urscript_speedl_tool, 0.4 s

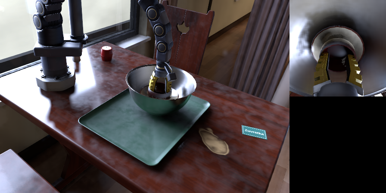R 92 484 793, 1 100 0, -99 1 -16, 42. Camera 576, 4 55 83, 100 -7 0

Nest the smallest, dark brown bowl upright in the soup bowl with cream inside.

speedl(in_tool([-0.001, 0.000, 0.061, 0.00, 0.00, 0.00]), a=5)
rq_move(85)
